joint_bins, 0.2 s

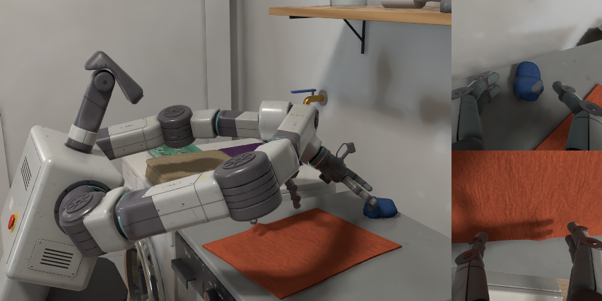R joints 140 44 -102 95 -71 95 37, 602 -169 56, 0 0 -100, -98 -22 0, 126, tips 0 -75 146, 12 74 147, -12 74 147. L joints 126 -4 -101 43 -91 41 -60, 873 -181 54, 67 -40 -62, -45 -89 9, 87, tips 0 52 146, 12 -52 147, -12 -52 147. Torso joints 63. Camera -7 -1327 578, 37 89 -27, 92 -39 -2

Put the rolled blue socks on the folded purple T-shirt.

123 131 126 134 124 122 130 255 128 128 128 128 128 128 128 128 128 119 116 130 106 131 126 109 168 128 127 128 128 130 128 128 130 128 128
